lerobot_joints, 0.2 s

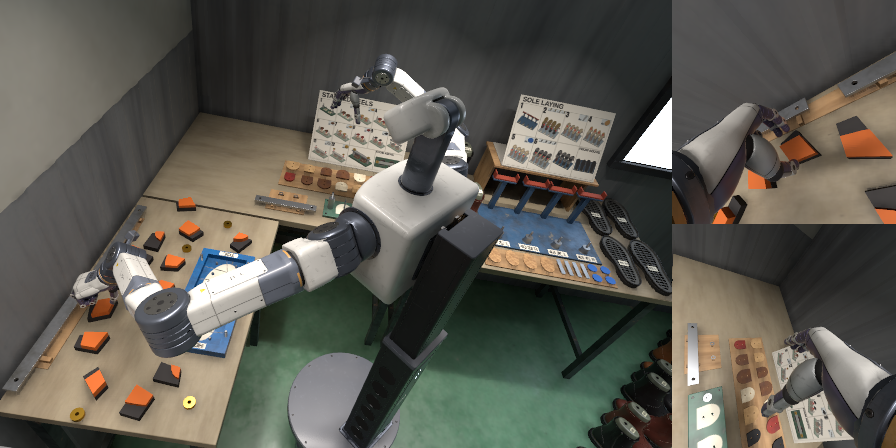R joints 72 62 -43 112 -112 95 -141, 538 -317 377, 0 0 -100, 100 0 0, 96, tips 15 -12 123, 21 106 124, 4 106 125, -13 107 122, -28 104 102. L joints 53 75 -75 86 43 -54 79, 533 577 63, 0 0 -100, -67 -74 0, 46, tips 15 -16 124, 24 -77 125, 6 -77 125, -10 -41 66, -22 -39 59. Torso joints 760. Camera -276 712 1066, 43 -59 -68, -70 -70 16
{"right_j1.pos": 71.9, "right_j2.pos": 62.1, "right_j3.pos": -42.6, "right_j4.pos": 112.3, "right_j5.pos": -112.5, "right_j6.pos": 94.6, "right_j7.pos": -141.0, "right_grip.pos": 100, "right_thumb_x.pos": 14.9, "right_thumb_y.pos": -11.9, "right_thumb_z.pos": 123.1, "right_index_x.pos": 21.1, "right_index_y.pos": 105.6, "right_index_z.pos": 124.2, "right_middle_x.pos": 3.9, "right_middle_y.pos": 106.2, "right_middle_z.pos": 125.3, "right_ring_x.pos": -12.6, "right_ring_y.pos": 106.7, "right_ring_z.pos": 121.6, "right_little_x.pos": -28.1, "right_little_y.pos": 104.4, "right_little_z.pos": 102.2, "left_j1.pos": 52.8, "left_j2.pos": 75.1, "left_j3.pos": -75.4, "left_j4.pos": 86.0, "left_j5.pos": 42.6, "left_j6.pos": -53.9, "left_j7.pos": 79.0, "left_grip.pos": 48, "left_thumb_x.pos": 14.9, "left_thumb_y.pos": -15.9, "left_thumb_z.pos": 124.2, "left_index_x.pos": 24.0, "left_index_y.pos": -77.2, "left_index_z.pos": 125.2, "left_middle_x.pos": 6.4, "left_middle_y.pos": -77.0, "left_middle_z.pos": 125.0, "left_ring_x.pos": -10.1, "left_ring_y.pos": -40.6, "left_ring_z.pos": 66.3, "left_little_x.pos": -21.7, "left_little_y.pos": -39.4, "left_little_z.pos": 59.3, "t1.pos": 760.0}

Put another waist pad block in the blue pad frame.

{"right_j1.pos": 71.8, "right_j2.pos": 62.2, "right_j3.pos": -42.6, "right_j4.pos": 112.3, "right_j5.pos": -112.5, "right_j6.pos": 94.6, "right_j7.pos": -141.0, "right_grip.pos": 100, "right_thumb_x.pos": 14.9, "right_thumb_y.pos": -11.9, "right_thumb_z.pos": 123.1, "right_index_x.pos": 21.1, "right_index_y.pos": 105.6, "right_index_z.pos": 124.3, "right_middle_x.pos": 3.9, "right_middle_y.pos": 106.2, "right_middle_z.pos": 125.3, "right_ring_x.pos": -12.6, "right_ring_y.pos": 106.7, "right_ring_z.pos": 121.6, "right_little_x.pos": -28.1, "right_little_y.pos": 104.4, "right_little_z.pos": 102.2, "left_j1.pos": 52.4, "left_j2.pos": 75.0, "left_j3.pos": -75.5, "left_j4.pos": 85.9, "left_j5.pos": 42.1, "left_j6.pos": -53.6, "left_j7.pos": 79.4, "left_grip.pos": 48, "left_thumb_x.pos": 14.6, "left_thumb_y.pos": -15.9, "left_thumb_z.pos": 124.3, "left_index_x.pos": 23.9, "left_index_y.pos": -78.0, "left_index_z.pos": 125.1, "left_middle_x.pos": 6.4, "left_middle_y.pos": -77.1, "left_middle_z.pos": 125.0, "left_ring_x.pos": -10.1, "left_ring_y.pos": -40.7, "left_ring_z.pos": 66.4, "left_little_x.pos": -21.5, "left_little_y.pos": -39.4, "left_little_z.pos": 59.3, "t1.pos": 760.0}
